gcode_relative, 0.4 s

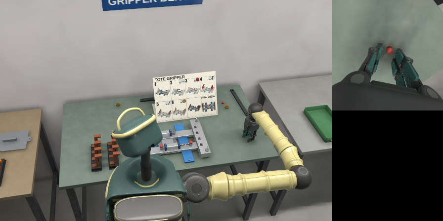R 565 -664 20, 0 -1 -100, -91 -41 0, 34. Base. Camera -804 13 1568, 73 -8 -68, -9 -100 2

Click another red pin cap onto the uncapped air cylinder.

G91 G1 X-0.3 Y0.0 Z-0.2 A0.0 B0.0 C0.0 S10.2
